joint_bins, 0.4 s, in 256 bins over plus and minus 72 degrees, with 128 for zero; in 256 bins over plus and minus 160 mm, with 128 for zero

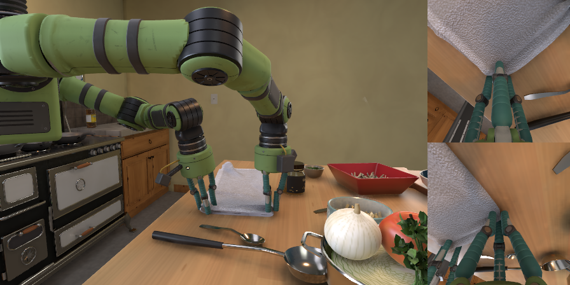R joints 92 39 -113 75 -83 69 -17, 551 -256 19, 0 0 -100, 78 -63 0, 11. L joints 65 -16 -84 72 49 -95 121, 423 -170 17, 24 2 -97, 57 -81 12, 27. Torso joints 809. Camera 121 -745 271, 48 86 -15, 87 -49 0

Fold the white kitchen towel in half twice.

128 128 128 130 127 128 129 11 128 128 129 126 128 129 126 20 128
